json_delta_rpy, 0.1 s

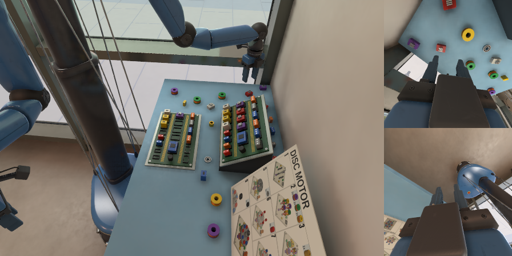R 323 -418 189, 0 0 -100, -100 1 0, 30. L 342 612 120, 1 0 -100, -28 -96 0, 46. Base. Camera 817 -278 761, -49 50 -72, 72 70 0

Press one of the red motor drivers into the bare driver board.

{"left": {"position": {"x": -0.4, "y": 5.8, "z": -0.3}, "rotation": {"roll": -0.1, "pitch": -0.2, "yaw": -0.3}}}
